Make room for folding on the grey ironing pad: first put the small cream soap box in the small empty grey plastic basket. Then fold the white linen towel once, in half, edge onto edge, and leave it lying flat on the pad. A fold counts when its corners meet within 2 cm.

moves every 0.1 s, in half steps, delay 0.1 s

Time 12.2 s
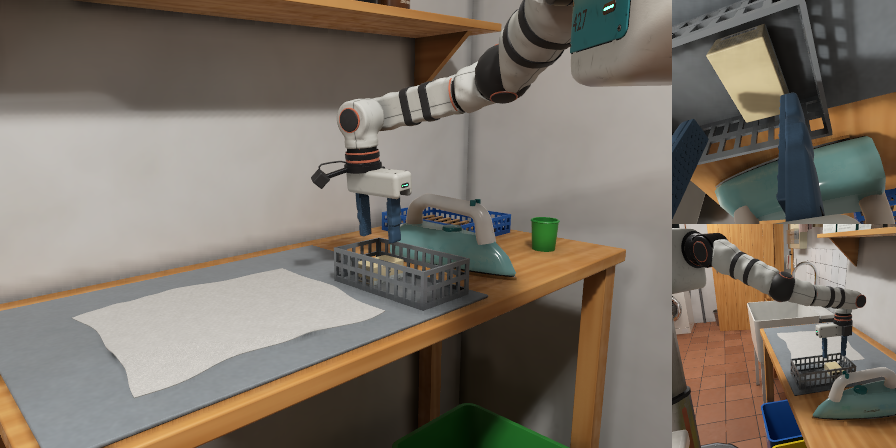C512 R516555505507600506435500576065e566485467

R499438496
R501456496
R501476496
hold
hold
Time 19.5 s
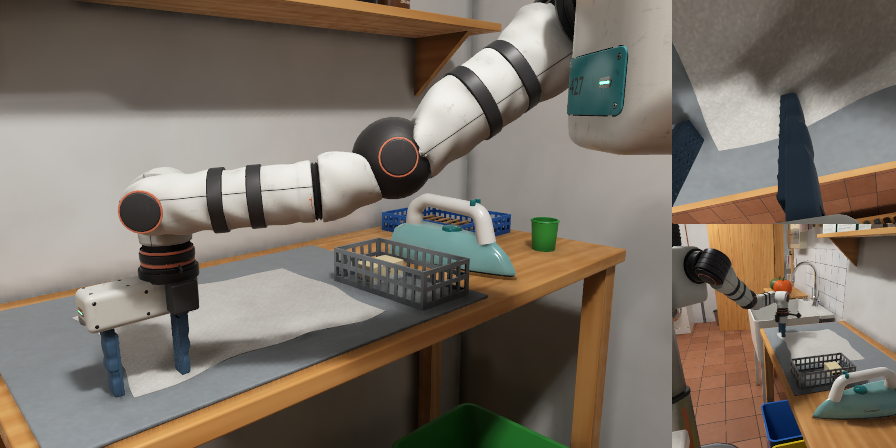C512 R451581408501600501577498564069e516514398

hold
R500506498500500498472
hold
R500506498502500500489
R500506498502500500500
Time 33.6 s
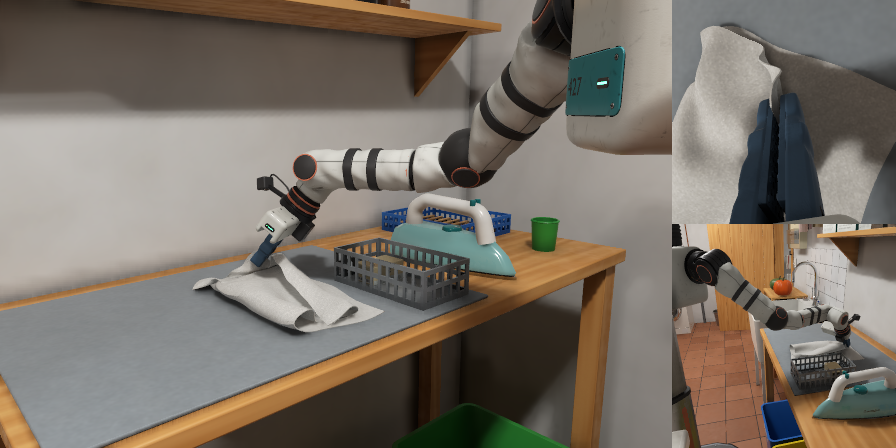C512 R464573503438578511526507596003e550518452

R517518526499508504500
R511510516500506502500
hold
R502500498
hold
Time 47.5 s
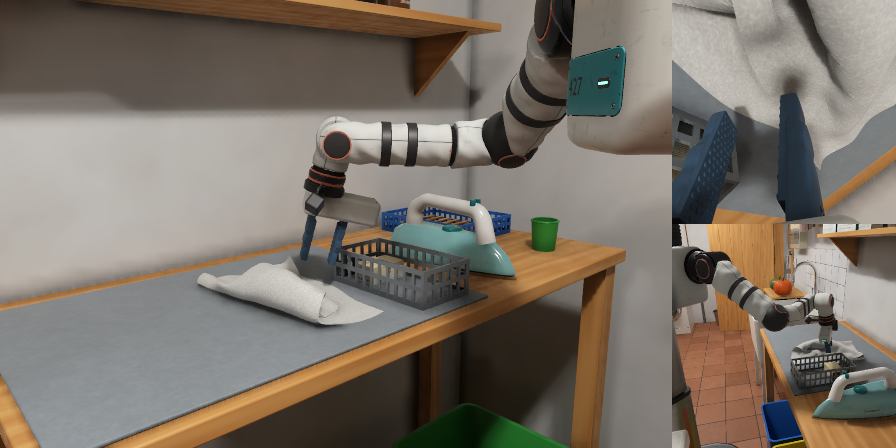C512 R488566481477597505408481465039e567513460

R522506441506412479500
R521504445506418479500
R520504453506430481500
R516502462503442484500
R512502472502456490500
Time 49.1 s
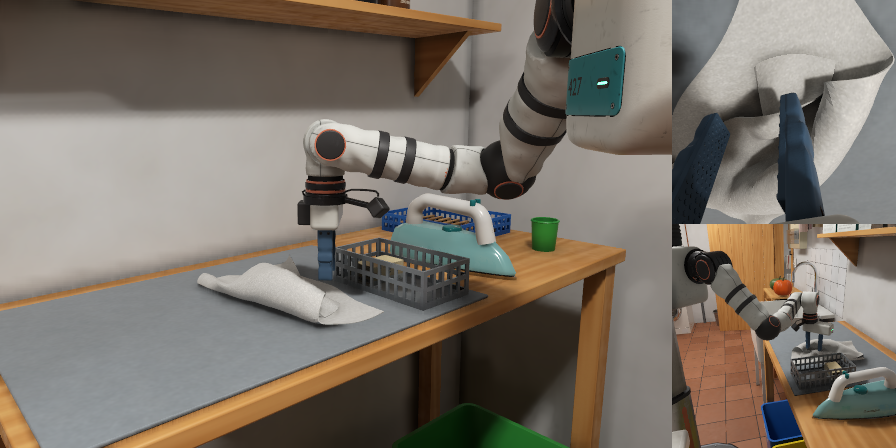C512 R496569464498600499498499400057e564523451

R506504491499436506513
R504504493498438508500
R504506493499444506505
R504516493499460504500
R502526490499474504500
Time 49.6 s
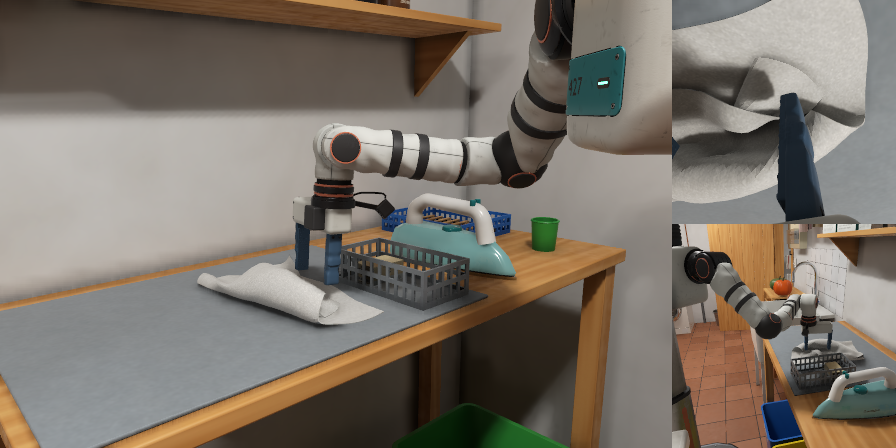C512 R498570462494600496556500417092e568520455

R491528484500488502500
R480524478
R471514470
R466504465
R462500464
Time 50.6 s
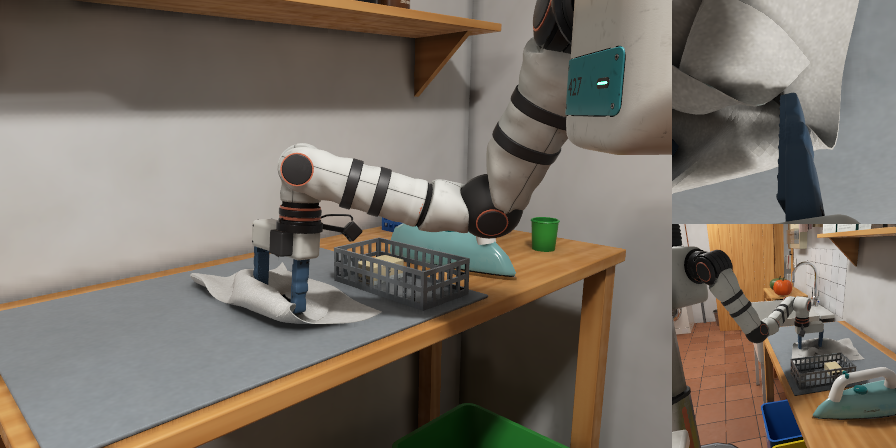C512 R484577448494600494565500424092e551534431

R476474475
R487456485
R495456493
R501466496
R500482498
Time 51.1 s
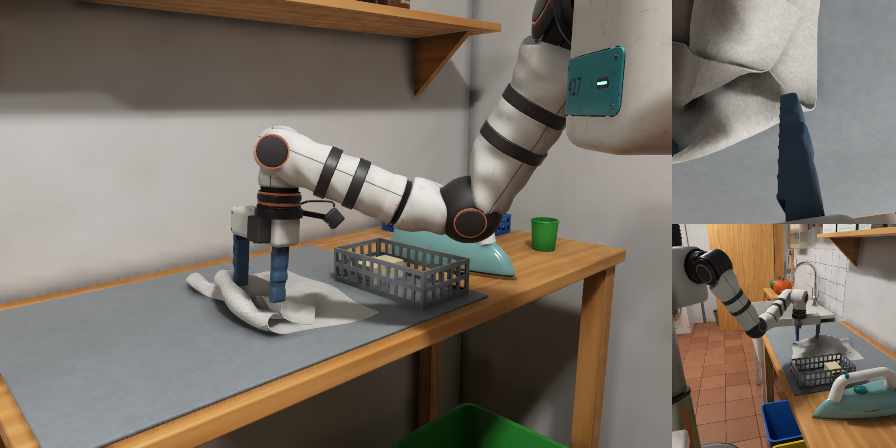C512 R478568442493600494565500424092e543533426

hold
hold
hold
R506498501502482500494
R511500504504460501484
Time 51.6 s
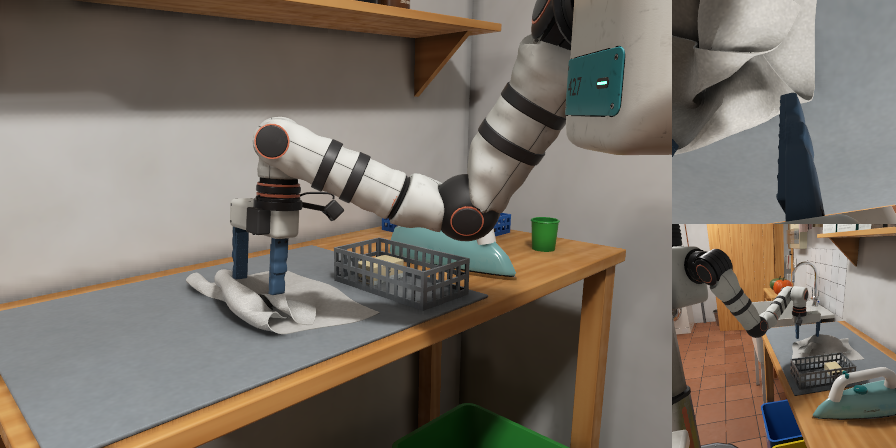C512 R478567443494600494566500425092e543533426

R515500507505440503500
R516500511507426504488
R518502512507418504500
R518502512508414502491
R520502512510412502500
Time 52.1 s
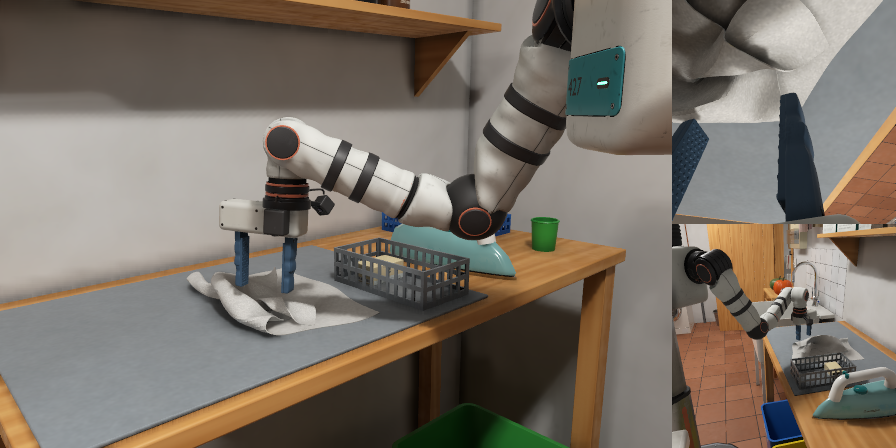C512 R481567445494600496596505474064e546533429

R520502512508412502500
R520500512506412501500
R518500512506412501500
R518502512508416500500
R516502511508422500500
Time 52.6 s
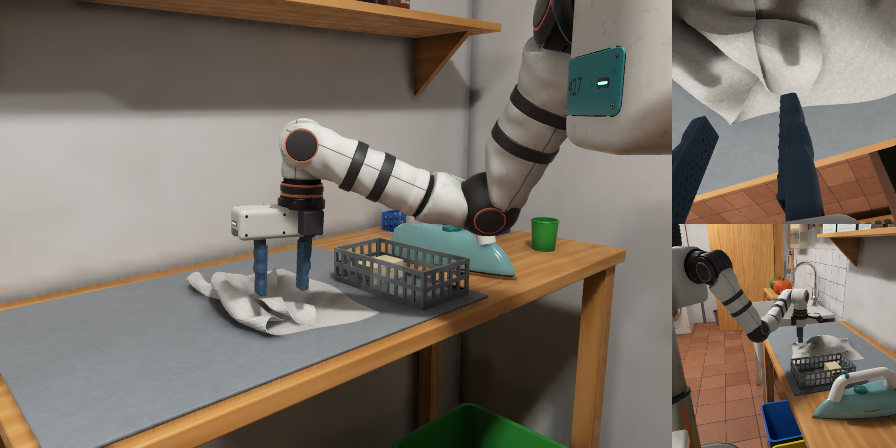C512 R487568449495600499582505557056e552533434

R515502509506432499500
R513500507504444499500
R509500504502458498500
R505500503502472498500
R502500500502486498500
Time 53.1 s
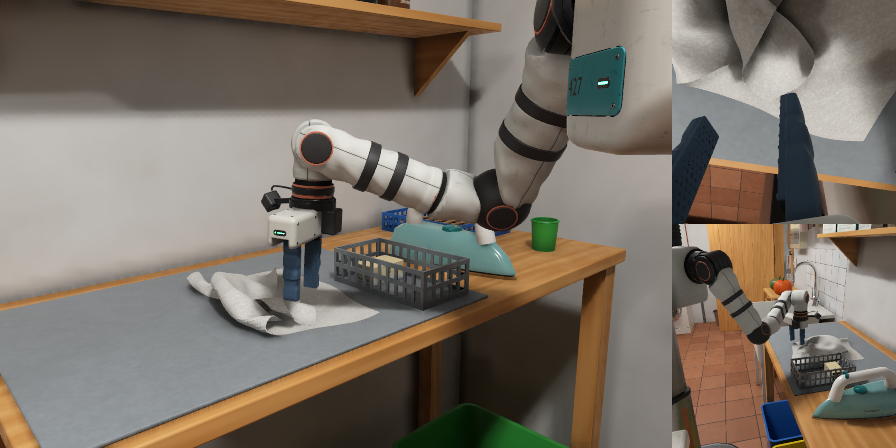C512 R490568452495600501534501594056e557532437

R500500498
R500500498500500500500
hold
R500502500500500500493
R495518505502496498500
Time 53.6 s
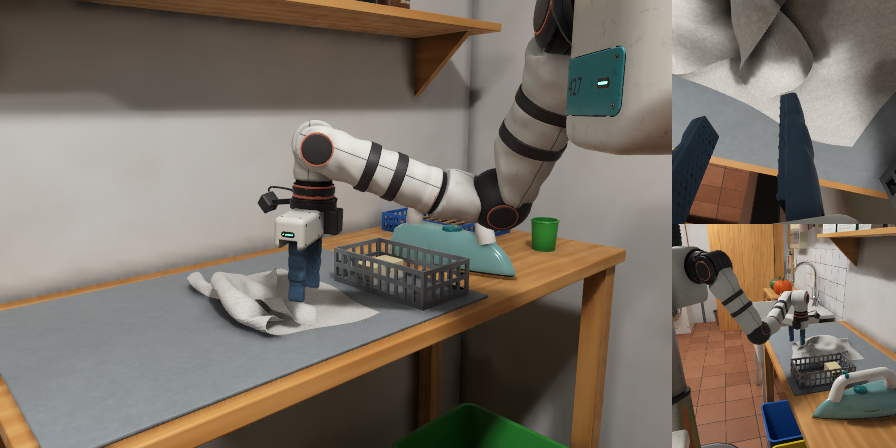C512 R490568452495600501528500596056e557532438

R490536510504492499500
R492542509504492501500
R495540505502496500500
R498532502
R500522498
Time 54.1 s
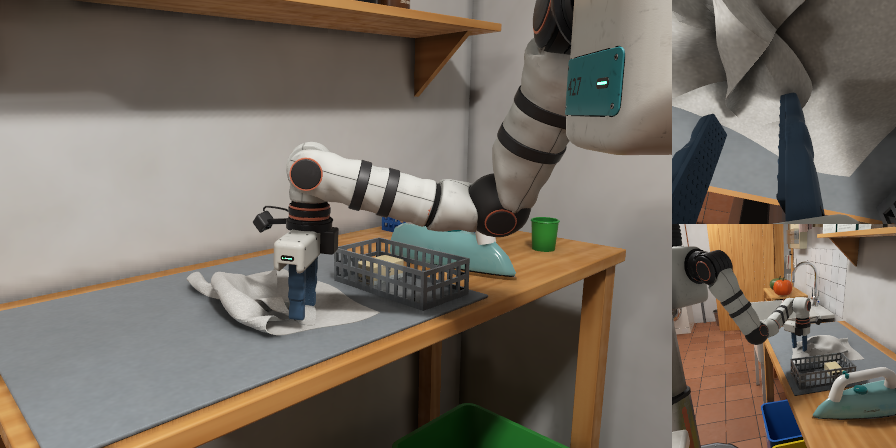C512 R489578455496600503523498597049e555534433

R502510498
R500502498
hold
hold
R500502498500500500491
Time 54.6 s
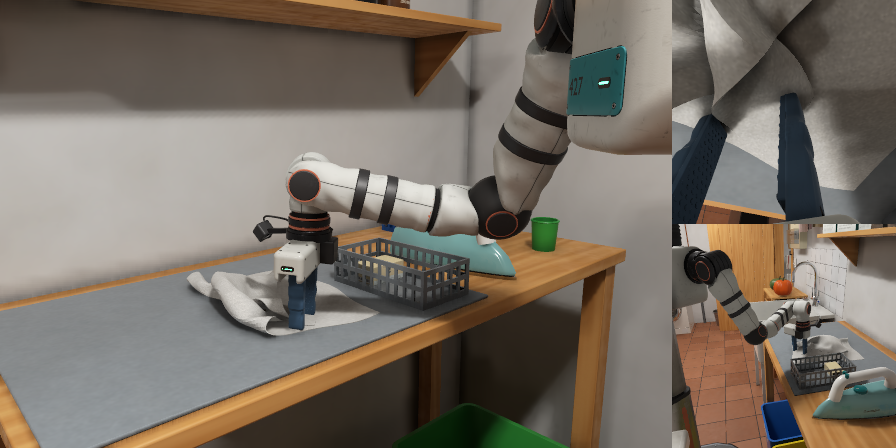C512 R489580455495600503523498597048e555534433

R500502498500500500481
R500502498502500500500
R500502498502500498487
R500502500502500498500
R500502500502500500490
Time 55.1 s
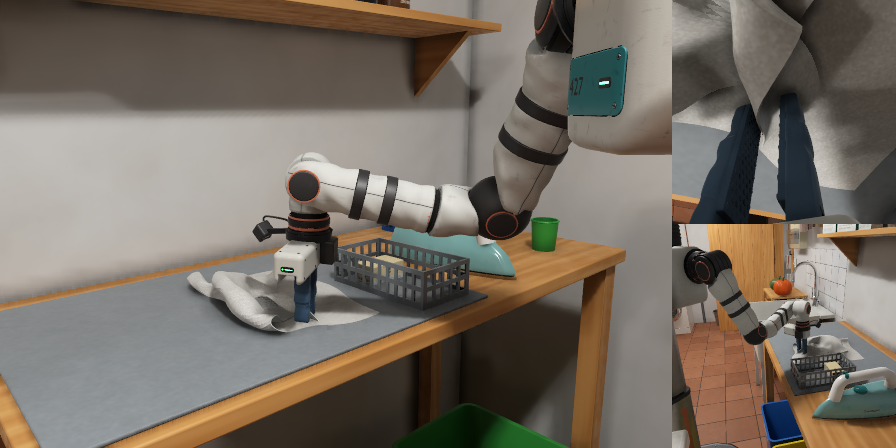C512 R489580455496600504523497597020e555534432

R502502498502500500500
hold
hold
R500502498500500498489
hold
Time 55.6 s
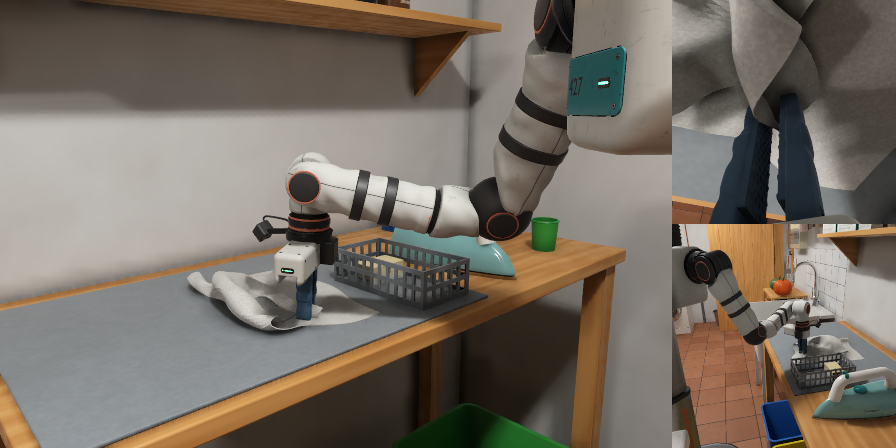C512 R489580454496600504523497597002e555535432

R500502500
hold
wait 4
R505478495498508500500
R510454492496516499500
R512442490492520498500
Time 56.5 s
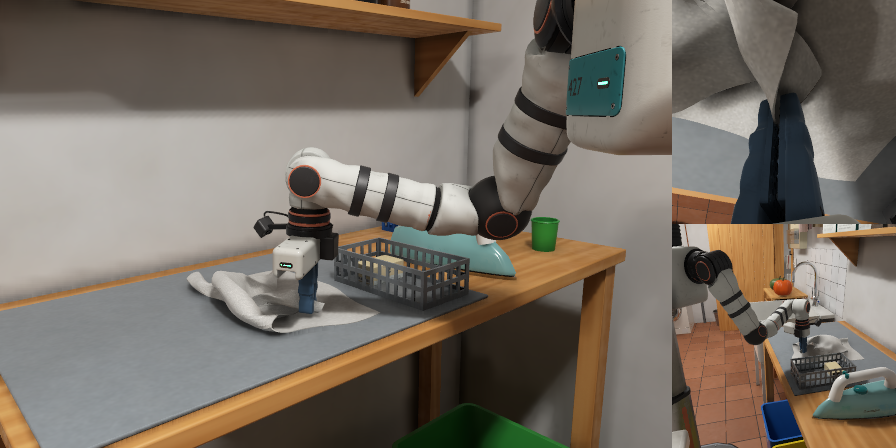C512 R490575454496600503529498596002e556534434

R517438487492524498500
R532446484493528495500
R548460483494530491500
R558476485494532489500
R563494490495532487500
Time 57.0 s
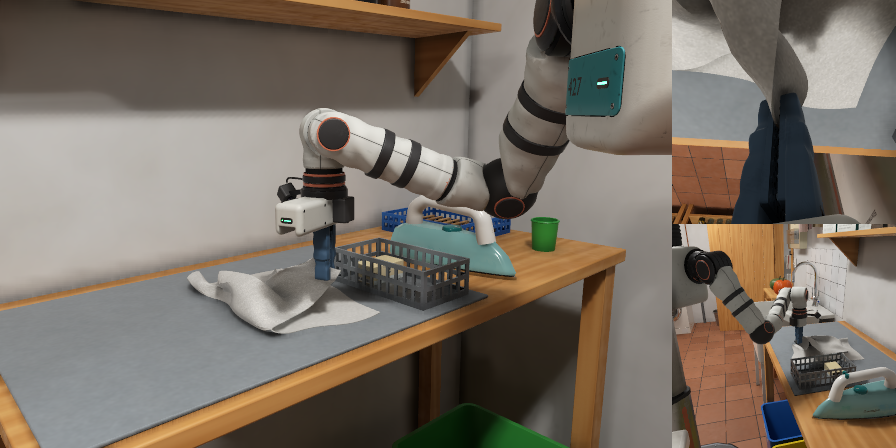C512 R499563451502600498553501585002e564527447

R555518503498530487500
R542536516504528491500
R525548519505524497500
R513550515505516503500
R505540507505508505500
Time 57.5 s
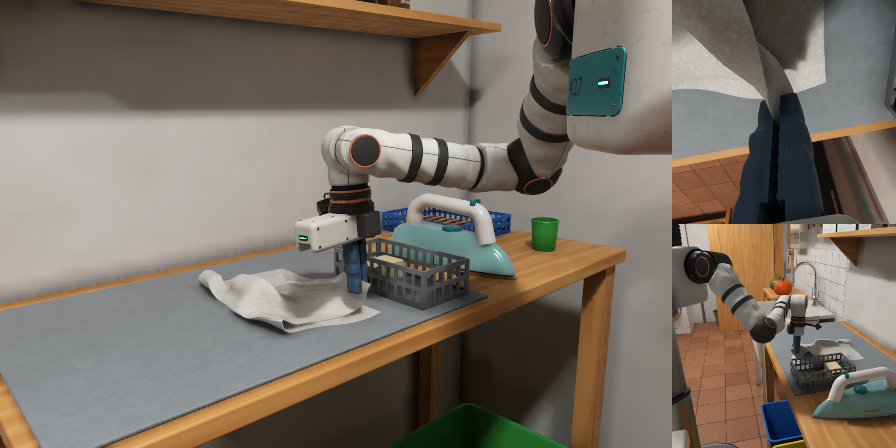C512 R509573454507600499571496570002e574523451

R500526502503504505500
R498514500
hold
hold
hold
hold
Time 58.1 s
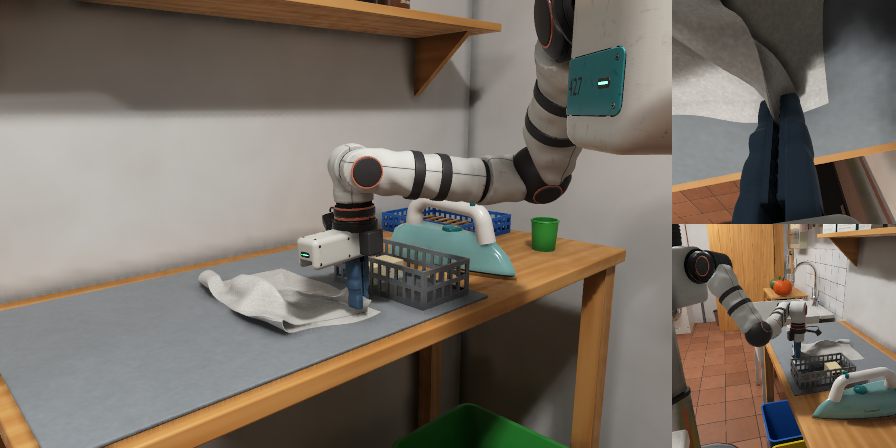C512 R509577455505600500572496569002e575525449

hold
R498500500
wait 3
R506500501499500494500
R513500505497502485500
R517498505498502481500
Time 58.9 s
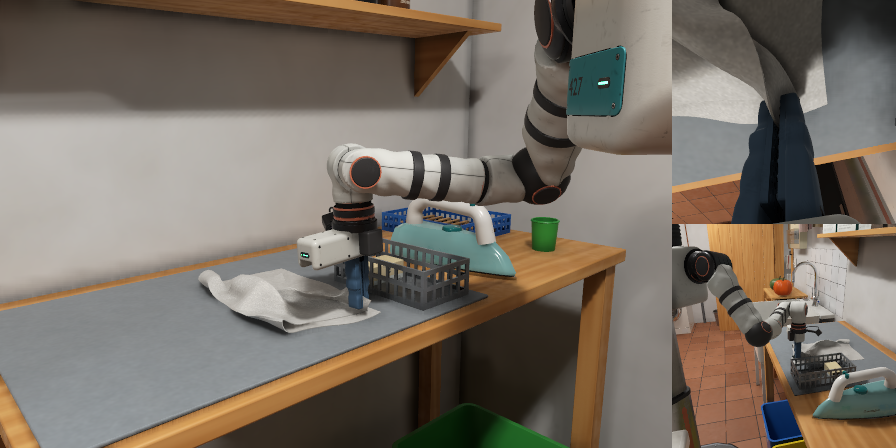C512 R510577456507600500572495569002e574525449

R519498506498502481500
R515498505497500485500
R510498502498500489524
hold
R502500498
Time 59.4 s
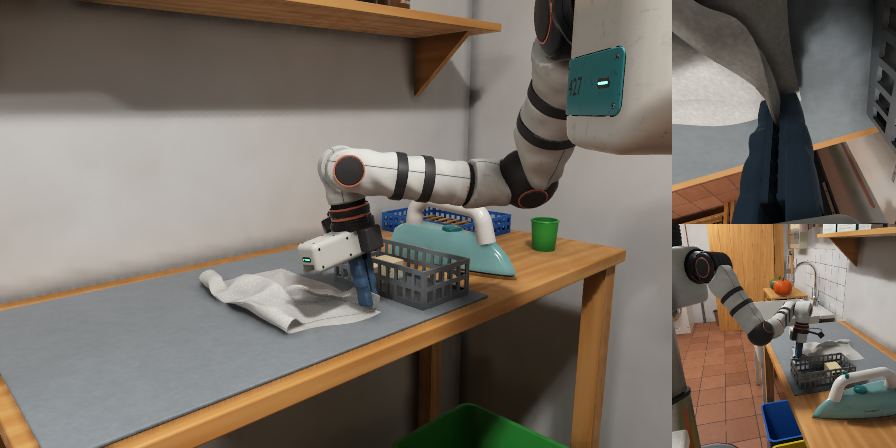C512 R514577457522598497572486568007e569527447

hold
R500496500500500500506
R502476509
R502458521502500500500
R491454533505504507500
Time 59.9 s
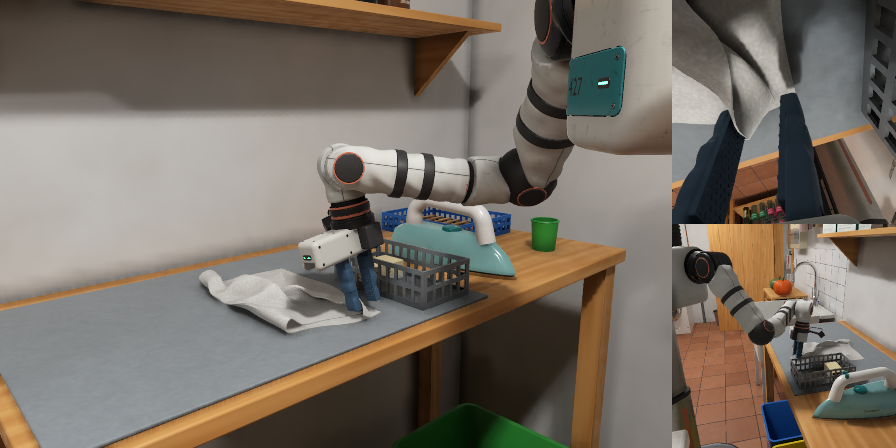C512 R514575458522598497572486568032e570524450

R475458542509506516492
R460472545516508522500
R448488547519510526485
R442496545519510528500
R442498545521510529494
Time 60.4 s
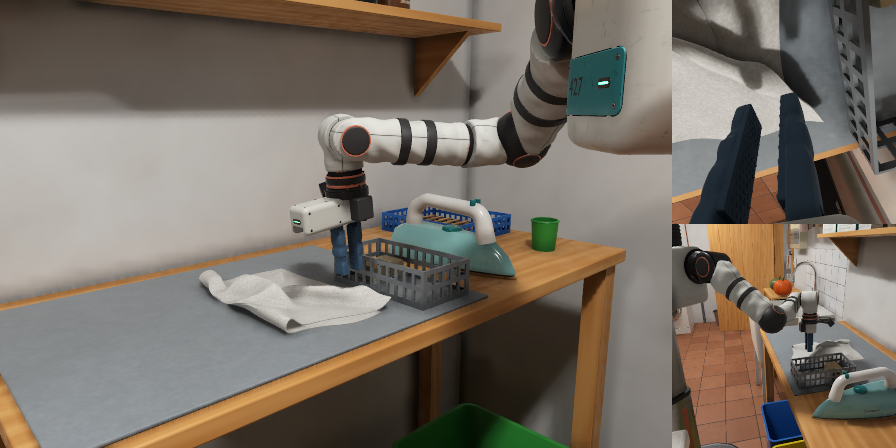C512 R506566470506600507578491562017e571512460

R441500549521510529500
R439500551521508529500
R434504552523508529500
R432508554523510529496
R432510556523510529500
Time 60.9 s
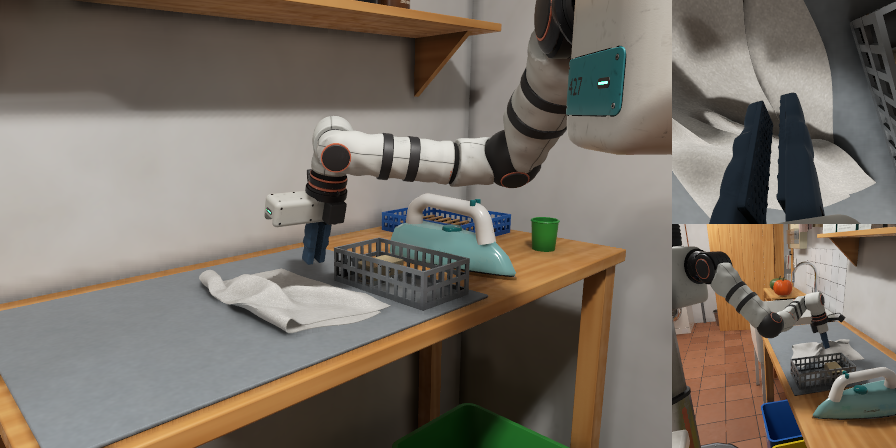C512 R489566485482595525584502554011e565521453

R434508554521508529495
R442506545520506524500
R452504537518506522500
R464504525513504517500
R474502517510502512500
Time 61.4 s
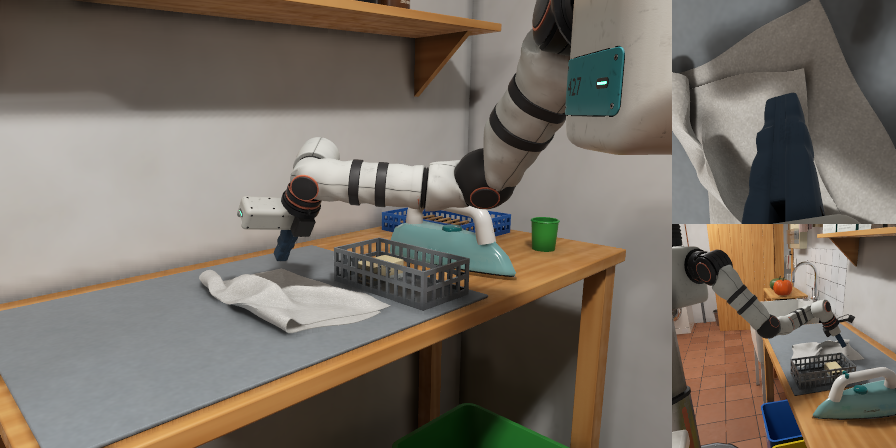C512 R472569500463582544587514547000e552526444

R486500507507502507500
hold
hold
hold
hold
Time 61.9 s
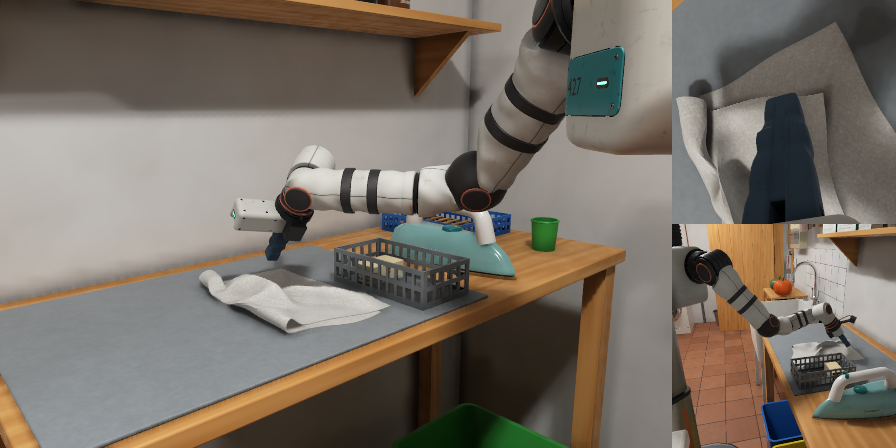C512 R469569501460579547587516547000e551526443

hold
hold
R503498496
hold
R502498498
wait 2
R500516498
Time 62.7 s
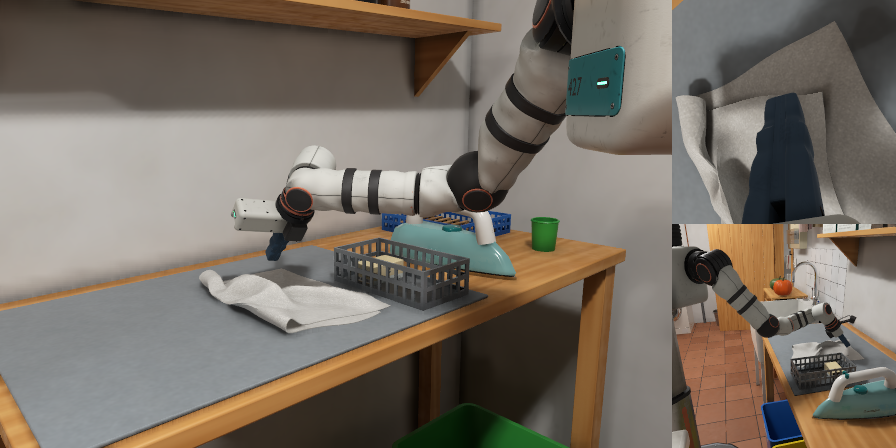C512 R469569501460579547587516547000e551527443

R500532498
R500534498
R501532496
R503526496
R502516500
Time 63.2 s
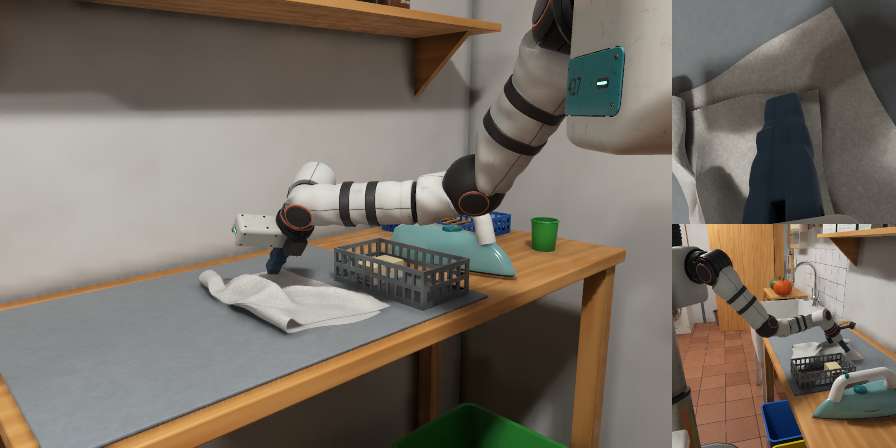C512 R469577501460579547587516547000e549528441

R501506506502496498500
R501502515505492495500
R502502523505490495500
R502502523503492495500
R504502523503492495500
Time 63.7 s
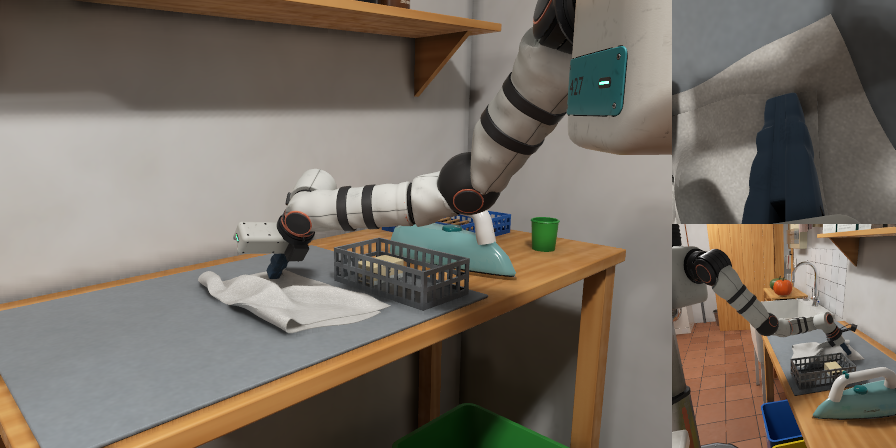C512 R469579505460579547584512552000e546526441

R504502523505492495500
R504502523505492495500
R502502523505490495500
R502502523505490493500
R504502523505492493500
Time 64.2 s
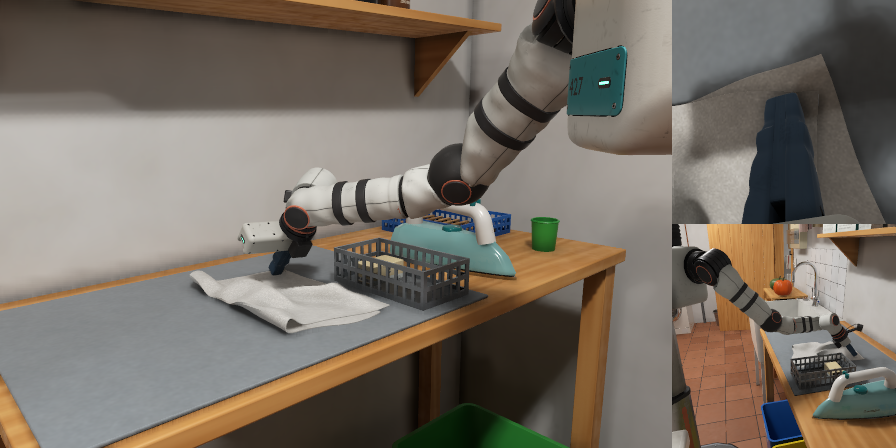C512 R470579511460579547580506559000e544524443

R503502525505492495500
R504504523503492495500
R505504513
R503504505500498498500
hold
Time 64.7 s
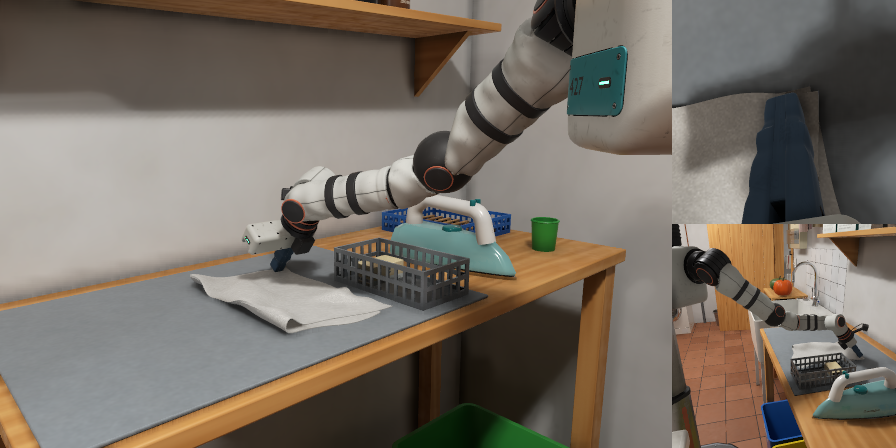C512 R470579516460579546576501565000e539520444

hold
hold
R503478496
R504454491
R505450466491500492500
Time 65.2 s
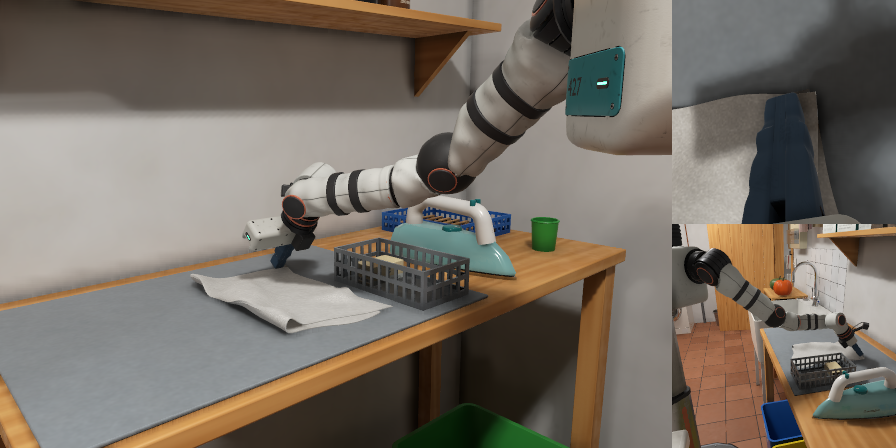C512 R470574516460579546576500565000e543521446

R508460438483500484500
R510472418476500479500
R510484410472500476500
R513492407472500476500
R517498405472502476500
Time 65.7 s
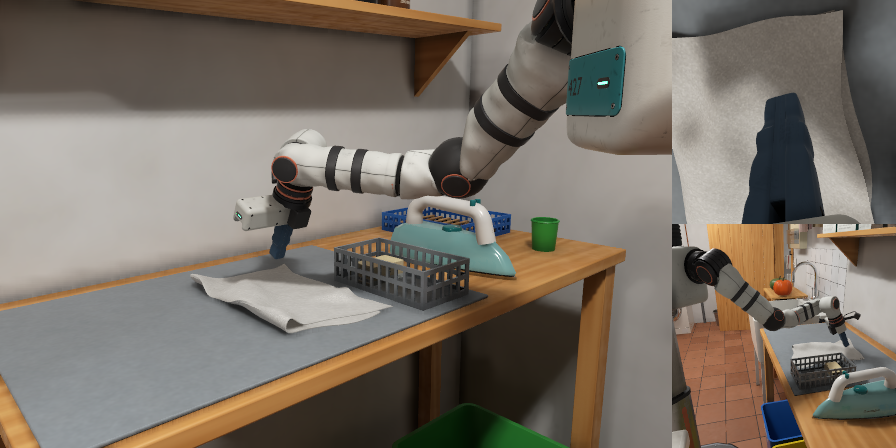C512 R473568495476593528576500565000e544522445

R521506404470502476500
R523512405472500476500
R523512415476500479500
R521510427479500482500
R515506444482500486500
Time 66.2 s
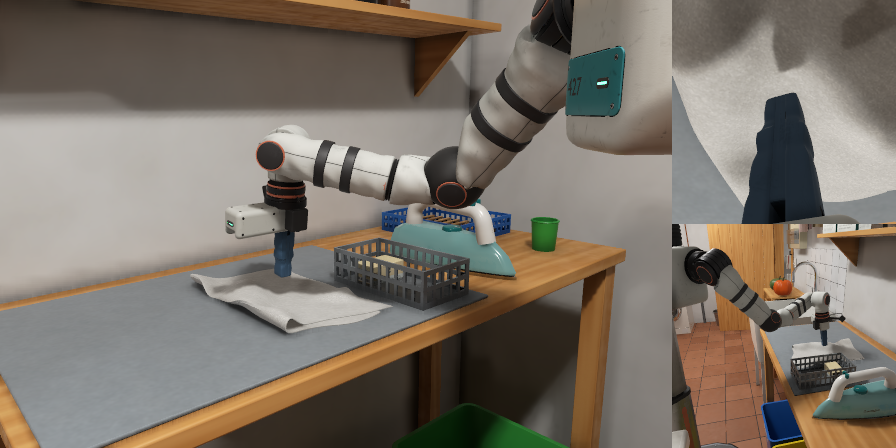C512 R478571474494600507576500565000e542525440

R510504461488500489500
R506502479
hold
R503498496498500500500
hold
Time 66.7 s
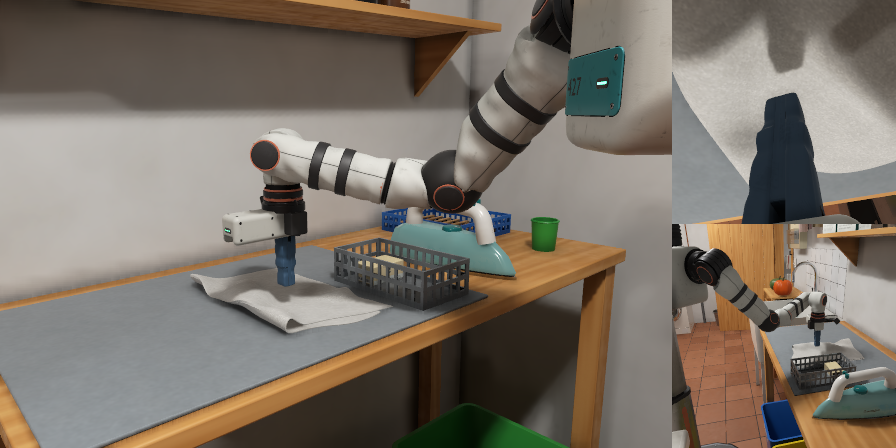C512 R480572467500600500576500565000e540526438

hold
R503514496
R503530496
R501536496
R501532496
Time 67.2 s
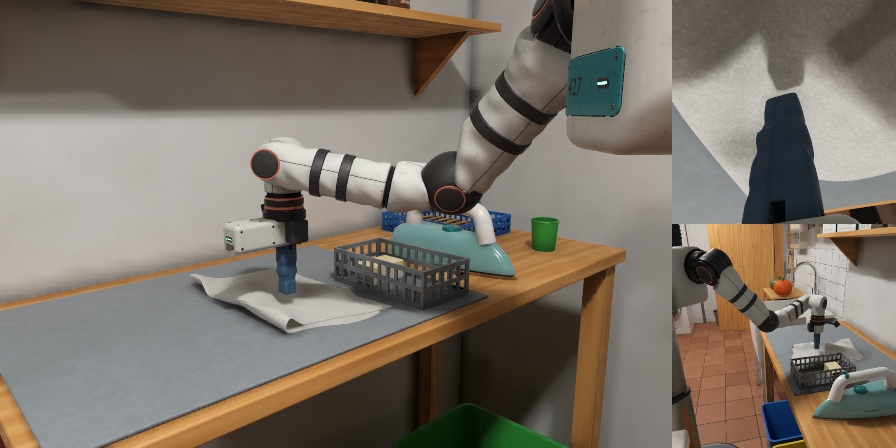C512 R480577467500600499576500565000e540526436

R502522498
R503514496
R497506493
R492502488
R487502485
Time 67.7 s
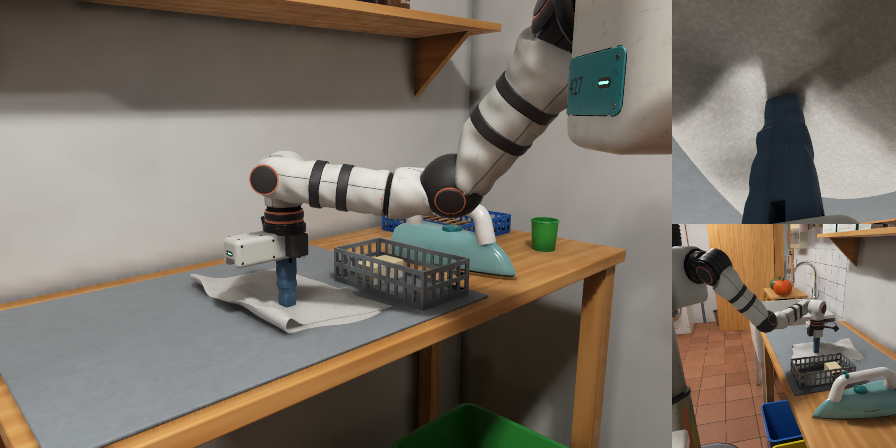C512 R480580466500600500576500565000e540527435

R485502485
R487502485
R488502487
R492502490
hold
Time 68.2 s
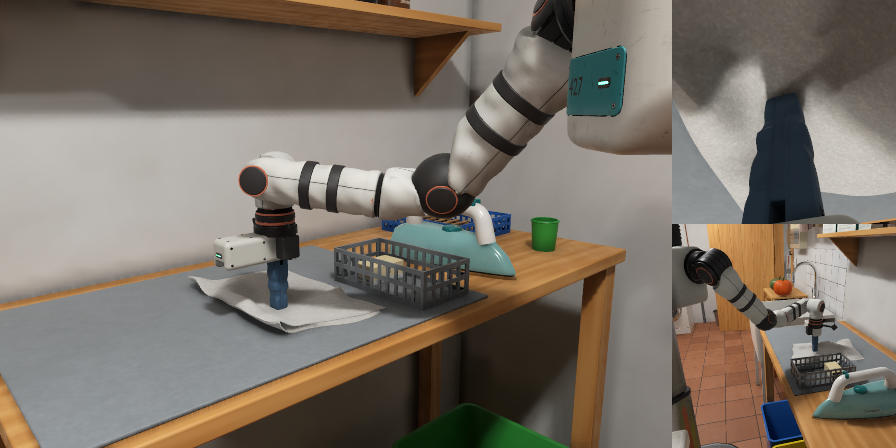C512 R476580463500600500576500565000e537527432

hold
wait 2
R501482496
R505462495
R524458482
R544468466
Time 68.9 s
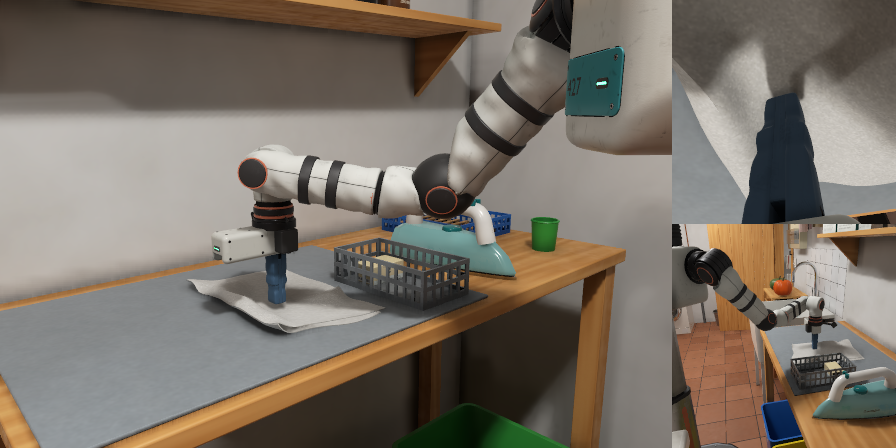C512 R476577463500600500576500565000e537527433

R551482459
R548492463
R538498471
R527500479
R513500488
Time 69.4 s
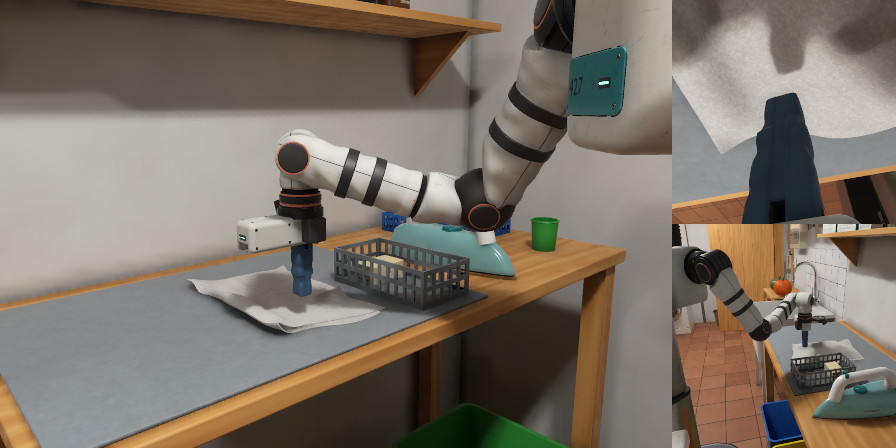C512 R488572454499600500576500565000e551532435

R505500495
hold
hold
R500514498
R500530498
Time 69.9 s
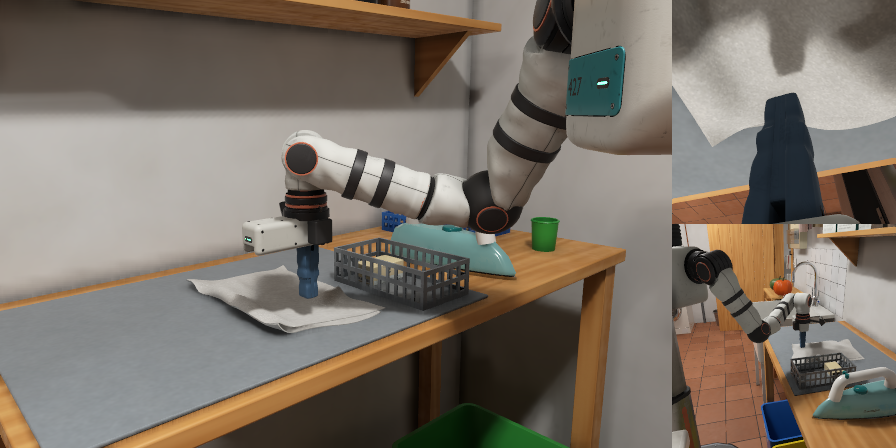C512 R489572453500600500576500565000e553533434

R501534496
R501530496
R500522498
R500514498
R499504494500504500500
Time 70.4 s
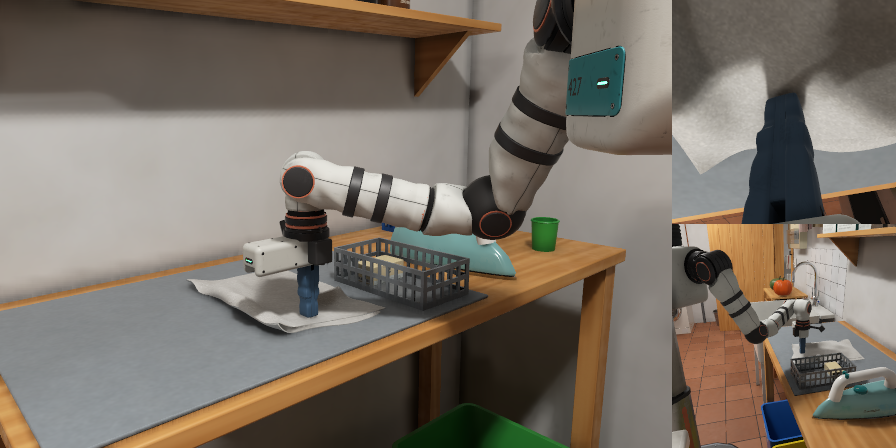C512 R489580453500600500576500565000e553534432

R496504489500506500500
R493504486500506500500
R491504486500506500500
hold
R497504493500502500500
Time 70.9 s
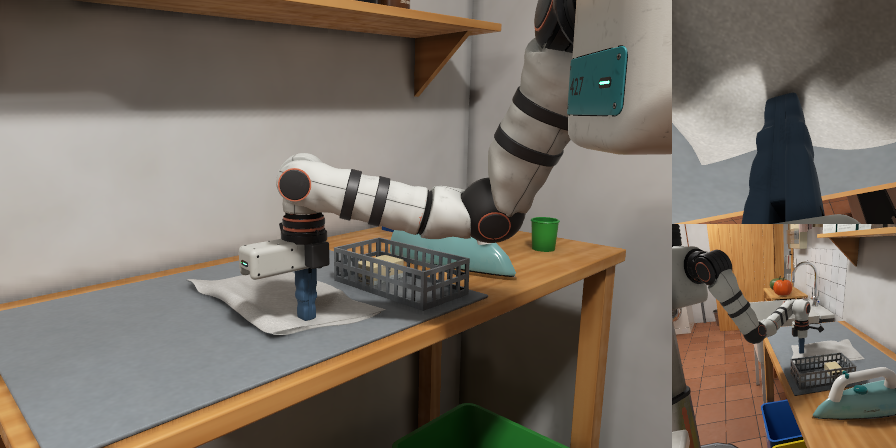C512 R488580451500600500579500562000e552535430

hold
hold
R497482495497500505510
R495458493496500509517
R486436489498500512500
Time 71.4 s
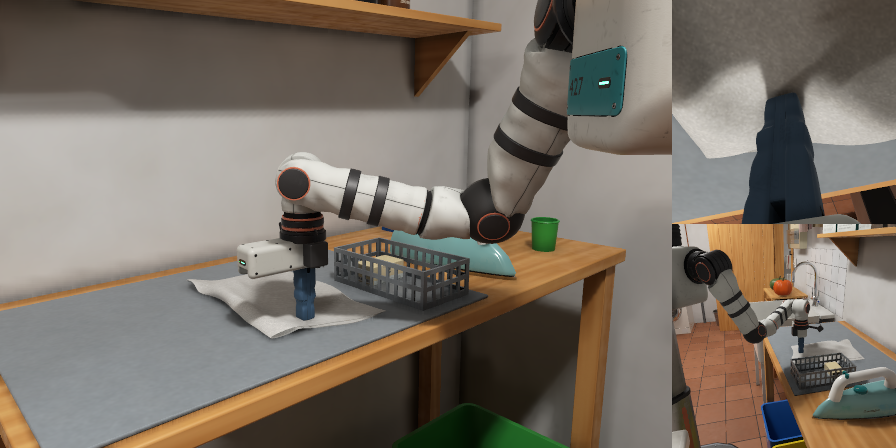C512 R488577450498600499579502561011e553534432

R473424480497500516518
R456428467495500515500
R441438458495500515520
R436442453495500515500
R438444453495500515514
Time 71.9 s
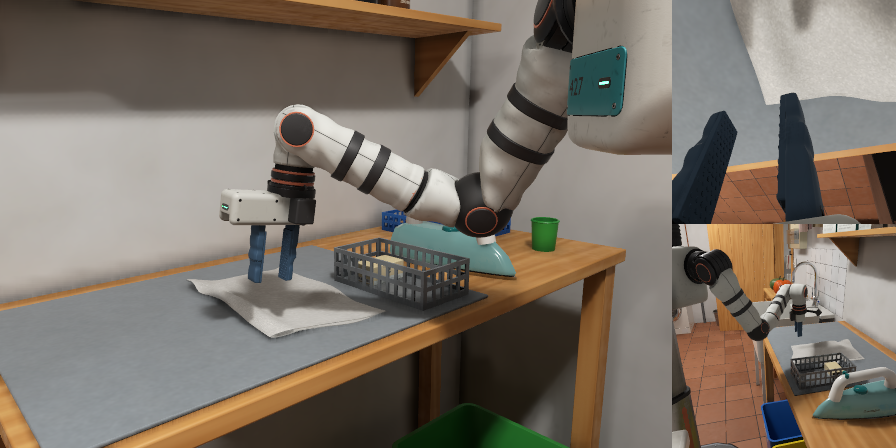C512 R476559443483599495578516561052e544532428

R447452461497500514500
R456460467498500512507
R467468473496500509500
R477478481498500508500
R490488490
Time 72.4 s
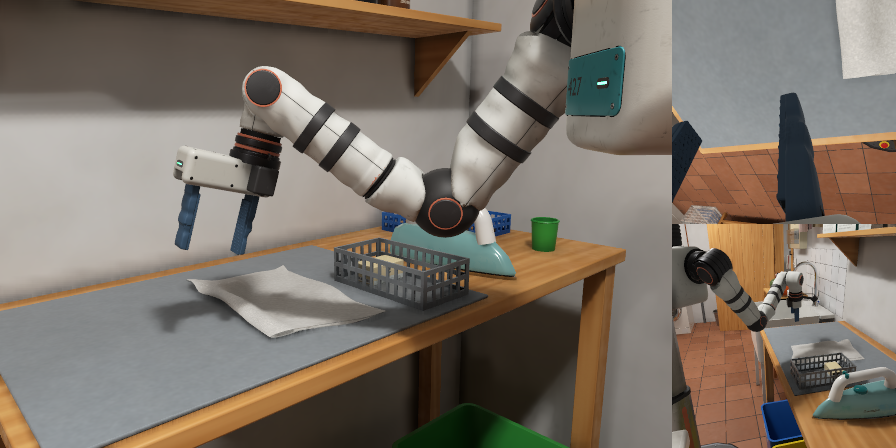C512 R464549434474596492576526560070e534530420

hold
hold
hold
hold
hold
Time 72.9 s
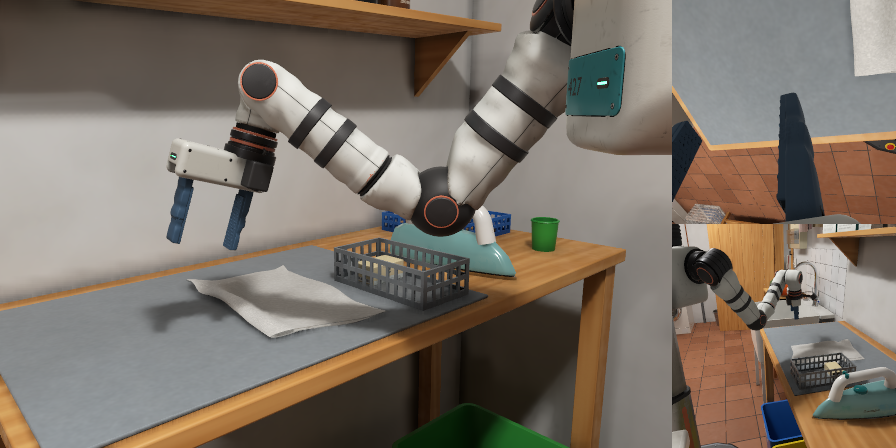C512 R463547433472596492575527560070e533530419

hold
hold
hold
hold
hold
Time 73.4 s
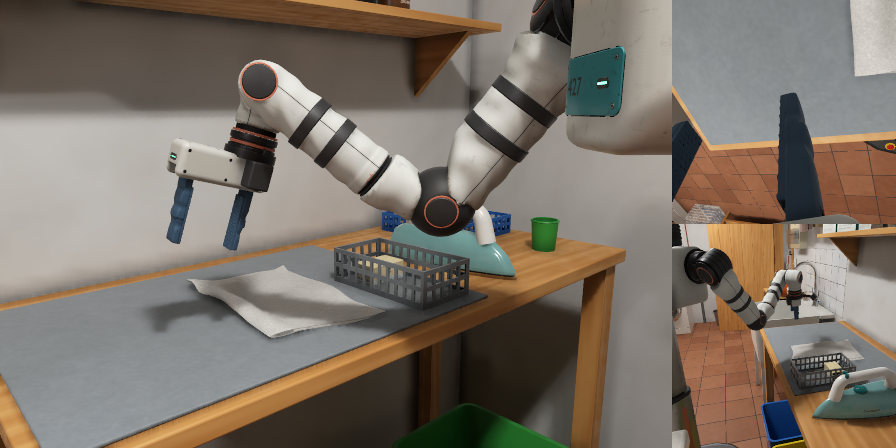C512 R463547433472596492575527560070e533530419

done
